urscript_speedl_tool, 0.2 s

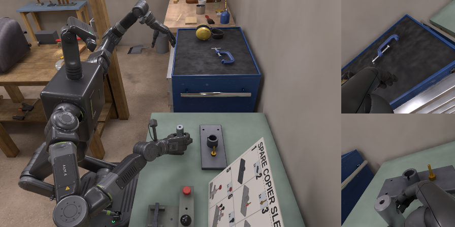R 2 738 735, 13 50 85, 99 2 -16, 29, tips 17 23 125, 24 67 126, 7 68 125, -10 43 56, -22 42 51. L -73 558 1280, 0 100 0, -100 0 4, 96, tips 15 12 123, 21 -106 124, 4 -106 125, -13 -107 122, -28 -104 102. Base. Camera 1617, -4 64 77, 100 6 0

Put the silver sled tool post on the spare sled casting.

speedl(in_tool([0.000, 0.000, 0.000, 0.00, 0.00, 0.00]), a=5) # right
rq_move(162) # right
set_thumb([-0.001, -0.021, 0.000]) # right
set_index([0.000, 0.024, 0.000]) # right
set_middle([0.000, 0.024, 0.000]) # right
set_ring([0.001, -0.001, 0.010]) # right
set_little([0.000, 0.000, 0.000]) # right
speedl(in_tool([0.000, 0.000, 0.000, 0.00, 0.00, 0.00]), a=5) # left
rq_move(0) # left
set_thumb([0.000, 0.000, 0.000]) # left
set_index([0.000, 0.000, 0.000]) # left
set_middle([0.000, 0.000, 0.000]) # left
set_ring([0.000, 0.000, 0.000]) # left
set_little([0.000, 0.000, 0.000]) # left
set_base([0.000, 0.000, 0.00])
